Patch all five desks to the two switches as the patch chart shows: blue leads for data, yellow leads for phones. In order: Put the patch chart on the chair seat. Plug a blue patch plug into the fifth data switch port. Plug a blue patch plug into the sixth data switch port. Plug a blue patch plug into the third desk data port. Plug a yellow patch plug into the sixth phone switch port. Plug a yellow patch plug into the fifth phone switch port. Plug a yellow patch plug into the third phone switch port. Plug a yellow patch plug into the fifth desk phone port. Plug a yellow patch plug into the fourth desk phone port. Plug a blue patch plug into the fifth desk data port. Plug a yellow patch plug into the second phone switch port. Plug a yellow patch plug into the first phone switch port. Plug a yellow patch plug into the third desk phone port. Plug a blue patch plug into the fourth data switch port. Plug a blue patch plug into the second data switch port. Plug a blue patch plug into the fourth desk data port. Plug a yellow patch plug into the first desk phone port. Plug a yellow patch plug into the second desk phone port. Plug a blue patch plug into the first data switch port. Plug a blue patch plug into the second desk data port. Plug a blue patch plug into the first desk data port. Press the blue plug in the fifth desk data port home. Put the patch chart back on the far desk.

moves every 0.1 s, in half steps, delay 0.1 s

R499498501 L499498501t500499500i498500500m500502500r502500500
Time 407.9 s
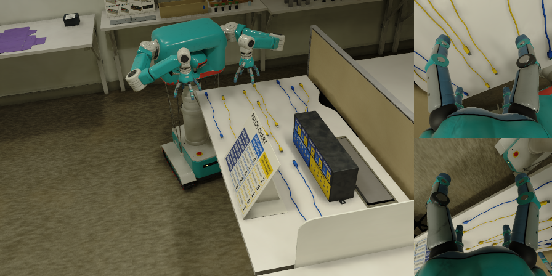C536 R453785751500600500592500540126t500427623i572500623m500572623r428500623e387761751 L535786787500600500408500460126t500573623i573500623m500427623r427500623e582756837

Lt500497500i496500501m500504501r504500501
Lt500489504i483500505m500517505r517500505
R500496503 Lt500488503i483500504m500517504r517500504
Lt500489502i483500503m500517503r517500503
Li483500502m500517502r517500502
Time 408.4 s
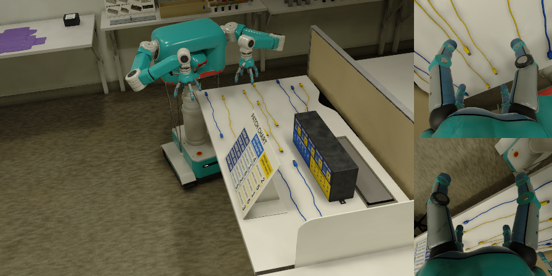C536 R452785751500600500592500540126t500427623i572500623m500572623r428500623e387761751 L535786787500600500408500460110t500563626i560500627m500440627r440500627e582756837

Lt500494500i483500501m500517501r517500501
Lt500493500i483500500m500517500r517500500
Lt500492500i483500499m500517499r517500499
Lt500491499i483500498m500517498r517500498
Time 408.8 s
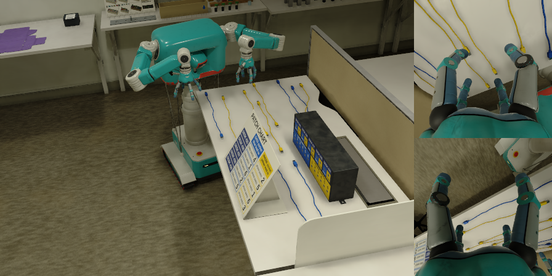C536 R453785751500600500592500540126t500427623i572500623m500572623r428500623e387761751 L535786787500600500408500460081t500554626i540500628m500460628r460500628e582756837

Lt500490498i485500497m500516497r515500497
Lt500491497i489500497m500516496r511500497
Li493500497m500516495r507500497
Lm500515494
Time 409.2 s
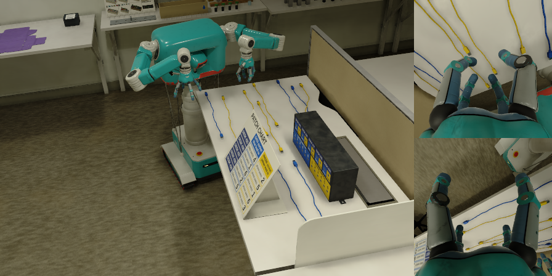C536 R453785751500600500592500540126t500427623i572500623m500572623r428500623e387761751 L535786787500600500408500460050t500542624i522500626m500479625r478500626e582756837

Lm500515493
L500496503i499500499m500514492r501500499
L500494503m500513491
Lm500513490
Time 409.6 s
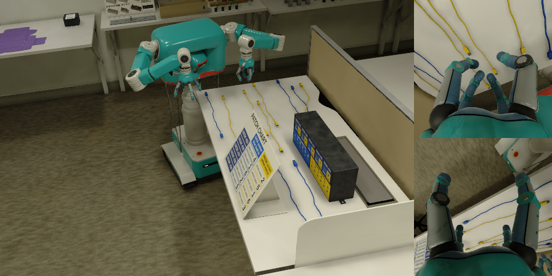C536 R453785751500600500592500540126t500427623i572500623m500572623r428500623e387761751 L535786787500600500408500460029t500540623i519500624m500497618r481500624e582756837

Lm500512490
Lm500511489
Lm500509489
L499496501m500506491
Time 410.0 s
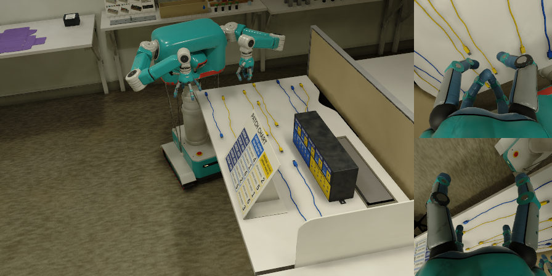C536 R453785751500600500592500540126t500427623i572500623m500572623r428500623e387761751 L535786787500600500408500460015t500540623i518500623m500511606r482500623e582756837

R499490501 L499490501m500504493
R499480501e496476501 L500480503m500502494e500480503
R499470501e493458504 L498470504m500501494e498466507
R500460503e493450507 L498460504m500501495e498458507
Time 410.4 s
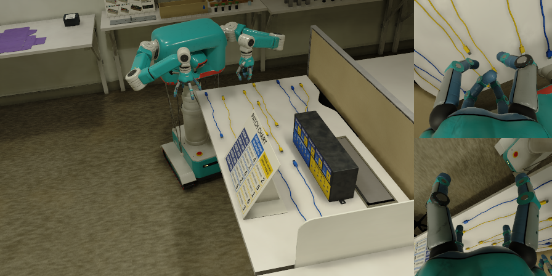C536 R452783751500600500592500540126t500427623i572500623m500572623r428500623e387759751 L535784787500600500408500460009t500540623i518500623m500518596r482500623e582754837

R500456503e496448507 L499456501m500500495e497456506
R499448501e496444507 L500448500m500500495e496450504
R499442501499500499500e497442506 L499442501m500500495e496446504
R499448501e497446506 L497448503499500499500m500500495e497450506
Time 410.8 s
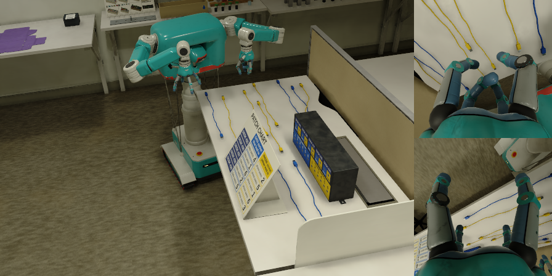C536 R452773751500600500592500540126t500427623i572500623m500572623r428500623e386747753 L535774787500600500408500460008t500540623i518500623m500518589r482500623e581744838

R499452501e498450504 L499452501m500500495e497454506
R500460500e498456504 L500460500m500499495e498460504
R501466501e498464504 L500468503m500499495e498468504
R500462503e498460504 L500462503m500499496e498464504
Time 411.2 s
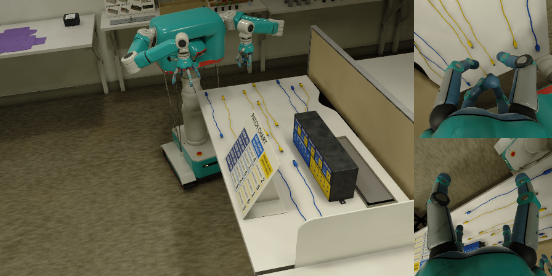C536 R452763751500600500592500539126t500427623i572500623m500572623r428500623e385736754 L535764787501600500408500460008t500540623i518500623m500518583r482500623e580733839

R500460503e498458504 L499458501e498460504
R499460501e498458504 L499460501e498460504
R499458501e498456504 L499458501e498458504
R499454501e498452504 L500456503e498456504
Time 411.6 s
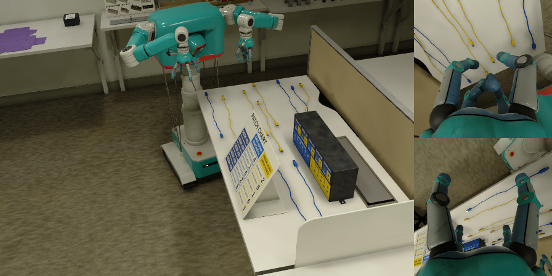C536 R453756751500600500592500540126t500427623i572500623m500572623r428500623e385727755 L535756787501600500408500460009t500540623i518500623m500517579r482500623e579725840

R499452501e500450503 L500452503e497454503
R499460501e500458503 L499458501e498458504
R499460501e500458503 L500460500e498458504
R500454503e500452503 L500456500e498456504
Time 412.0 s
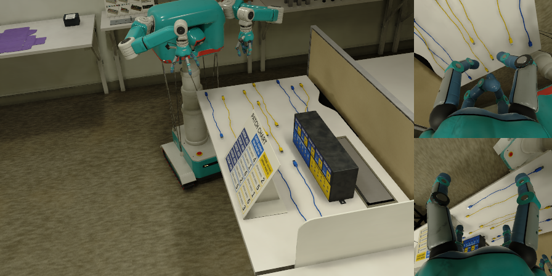C536 R452747751500600500592500539126t500427623i572500623m500572623r428500623e384717755 L535747787501600500408500460009t500540623i518500623m500517579r482500623e579715840

R500452503e500450503 L500452503e499454501
R500460503e500458503 L500460503e500462503
R499458501e500458503 L499458501e499460501
R499454501e500452503 L499454501e499454501
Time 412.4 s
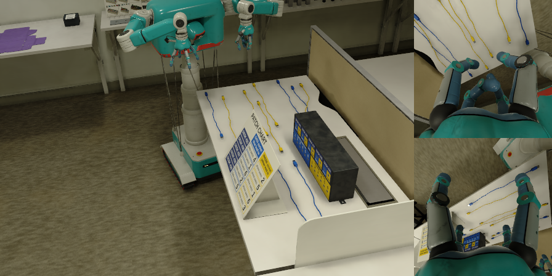C536 R452738751500600500592500539126t500427623i572500623m500572623r428500623e384707756 L535739787501600500408501460009t500540623i518500623m500517579r482500623e579706841

R499454501501500501500e499450501 L499454501e500454503
R500462503e499456501 L500462503e500462503
R500470503500500500500e499466501 L500470503501500501500e500470500
R499480501e496474501 L499480501e501476501
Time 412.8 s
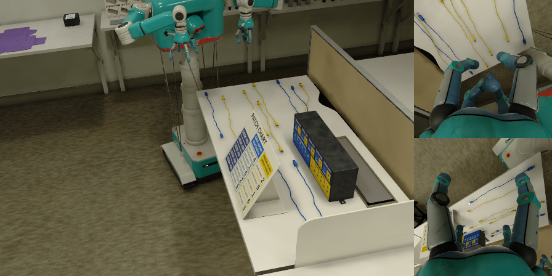C536 R453729751500600500592500540126t500427623i572500623m500572623r428500623e384697756 L535730787501600500408500460009t500540623i518500623m500517579r482500623e579697841

L499488501
hold
hold
hold
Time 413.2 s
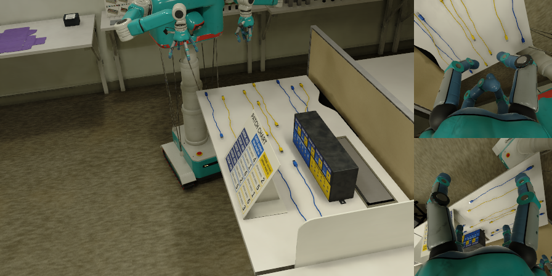C536 R452727751500600500592500539126t500427623i572500623m500572623r428500623e383694757 L535728787500600500408500461009t500540623i518500623m500517579r482500623e579694842

hold
hold
R499496499499498499500
R497496494497494497500
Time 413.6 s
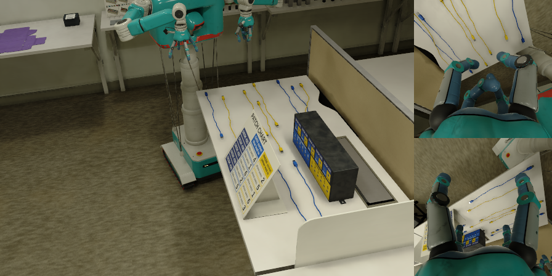C536 R452727751500600500592500539126t500427623i572500623m500572623r428500623e383694757 L535728787500600500408500460009t500540623i518500623m500517579r482500623e579693842

R492496488496486496500
R488496481492480494500
R484496474487474493500
R480494470486466491500e464492506
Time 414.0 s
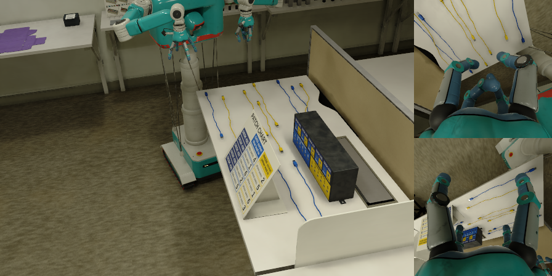C536 R451727747504600496586499550126t500427623i572500623m500572623r428500623e379694757 L535728787500600500408500460009t500540623i518500623m500517579r482500623e579693842

R477492464482460492500e457492507
R473490460478456494500e454490510
R467488457473452495500
R463486455470448498500
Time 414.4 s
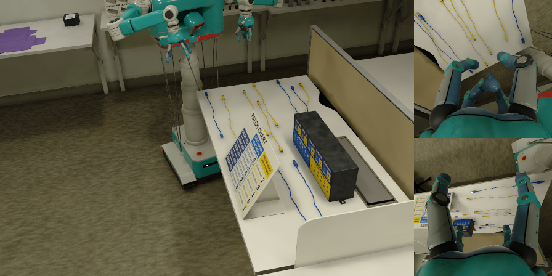C536 R447726740511598486570502571126t500427623i572500623m500572623r428500623e372692758 L535728787500600500408500460009t500540623i518500623m500517579r482500623e579693842

R462482454466446502500
R460480455464446506500
R459478459463446510500
R459476462463448513500
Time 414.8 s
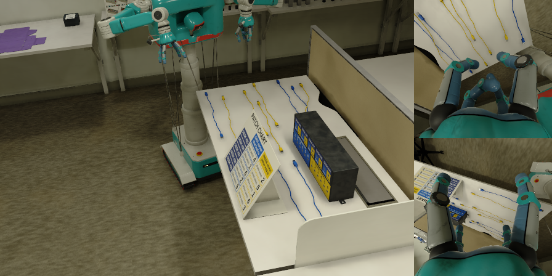C536 R439723729520593469537523590126t500427623i572500623m500572623r428500623e360691762 L535728787500600500408500460009t500540623i518500623m500517579r482500623e579694842

R460476466463452516500
R461476471464456517500
R464476476468460519500
R468478481471464519500
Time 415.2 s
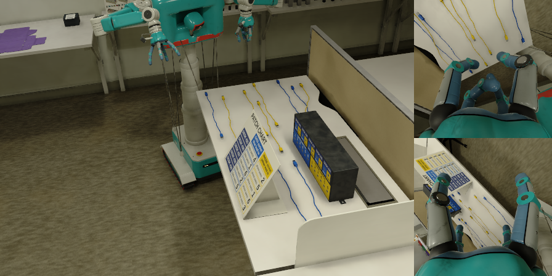C536 R430719720524584452500549587126t500427623i572500623m500572623r428500623e350689767 L535728787500600500408500460009t500540623i518500623m500517579r482500623e579694842

R475480485475472518500
R479482489481478515500
R486486494487484510500
R492492497491492505500
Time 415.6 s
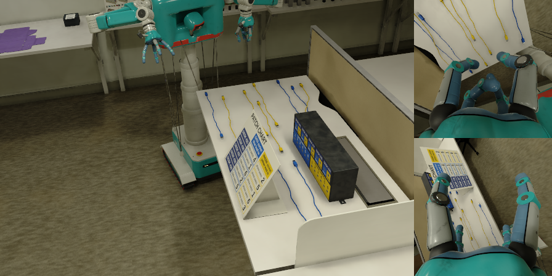C536 R425715716525578443474562574126t500427623i572500623m500572623r428500623e344687771 L535728787500600500408500460009t500540623i518500623m500517579r482500623e579694842

hold
R499496501500500500500
hold
hold
hold
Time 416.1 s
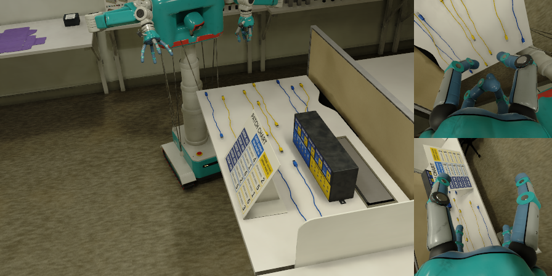C536 R424714716526577441470564570126t500427623i572500623m500572623r428500623e343687772 L535728787500600500408500460009t500540623i518500623m500517579r482500623e579694842

hold
R498492504
hold
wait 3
L503496500497496500500
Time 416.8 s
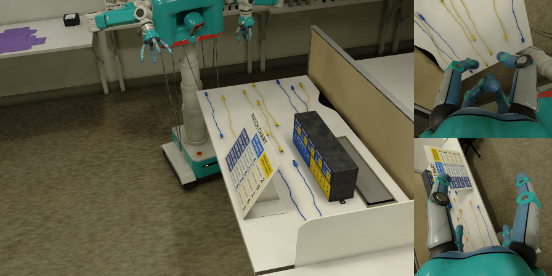C536 R423714716526577441470564570126t500427623i572500623m500572623r428500623e343687772 L535728787500600500408500460009t500540623i518500623m500517579r482500623e579694842

L510496499494488500500
L521496496489474500500
L534496493484460501500
L547492489479448501500
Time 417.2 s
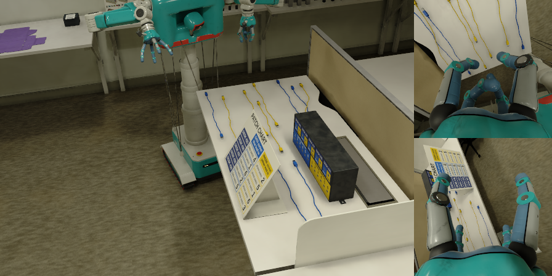C536 R423714716526577441470564570126t500427623i572500623m500572623r428500623e343687772 L538728786500600494415497448009t500540623i518500623m500517579r482500623e580694844

L560488488473436503500e530490549
L568486488467428506500e532490558
L574482494464426506500e531492562
L577476497462424509500e528488565
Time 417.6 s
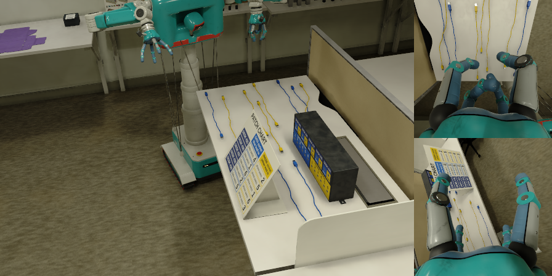C536 R424714716526577441470564570126t500427623i572500623m500572623r428500623e343687772 L552726782505597474449480416009t500540623i518500623m500517579r482500623e586692854

L576472499461426512500e525484567
L574468502461432514500e522484570
L568470508463440513500e518490566
L559468510466448513500e512490557
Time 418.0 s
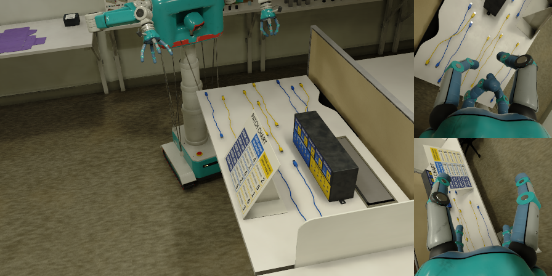C536 R424714716526577441470564570126t500427623i572500623m500572623r428500623e343687772 L569720782516587453500453412009t500540623i518500623m500517579r482500623e592690868

L546470511470458512500e507488545
L534476510476470509500e505490537
L522482506484480507500e503492527
L513488505491490503500
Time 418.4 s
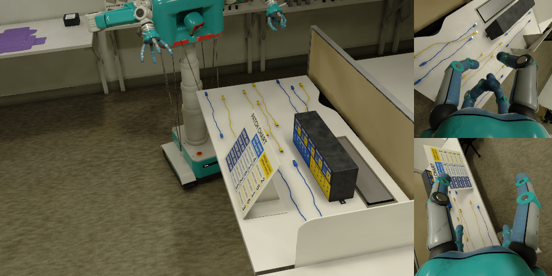C536 R423714716526577441470564570126t500427623i572500623m500572623r428500623e343687772 L579715783524578442528437427009t500540623i518500623m500517579r482500623e594687879

hold
hold
Lt500495500
Lt500487502
hold
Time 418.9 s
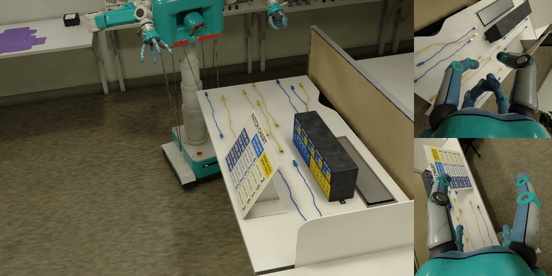C536 R423714716526577441470564570126t500427623i572500623m500572623r428500623e343687772 L580714784526576441530436430008t500539623i518500623m500517579r482500623e594687881

Lt500478495
Lt500472486
Lt500474485
Lt500479486
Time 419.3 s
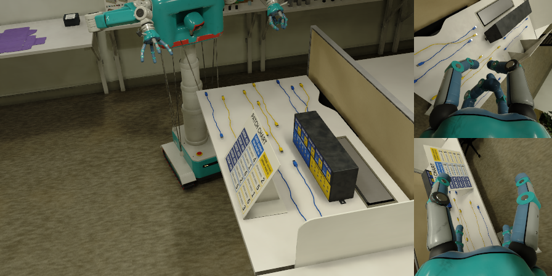C536 R423714716526577441470564570126t500427623i572500623m500572623r428500623e343687772 L580714784526577441530436430000t500513619i518500623m500517579r482500623e594687881

Lt500484488
Lt500486488
Lt500486488
Lt500486487
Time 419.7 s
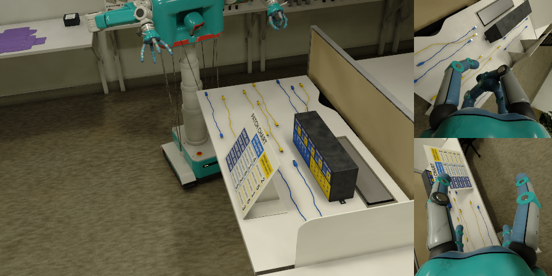C536 R423714716526577441470564570126t500427623i572500623m500572623r428500623e343687772 L580714784525577441530436430000t500493607i518500623m500516579r482500623e594687881

Lt500486485
Lt500486483 B499500500
Lt500487480 B492500500
Lt500489481 B478500500
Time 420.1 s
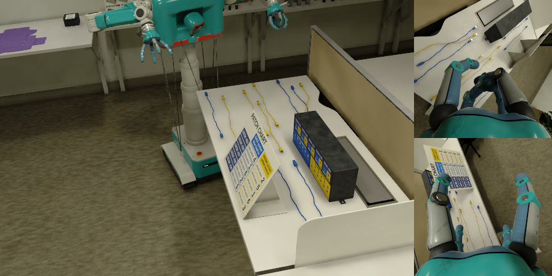C536 R423714716525577441470564570126t500427623i572500623m500572623r428500623e343687772 L580714784525577441530436430000t500488604i518500623m500514580r482500623e594687881

B464500500
Lt500491486 B453500501
B447500501
B445500501
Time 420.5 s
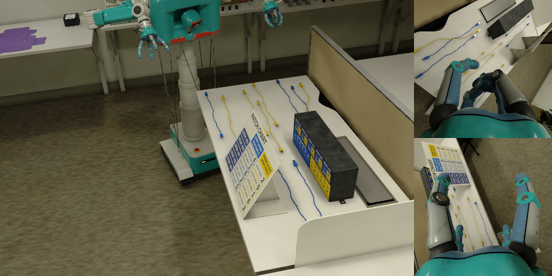C536 R418714730526577441470564570126t500427623i572500623m500572623r428500623e337687786 L574714797526577441530436430000t500486599i518500623m500514579r482500623e588687894

B448500501
B457500501
B469500501
Lt500491486 B484500501
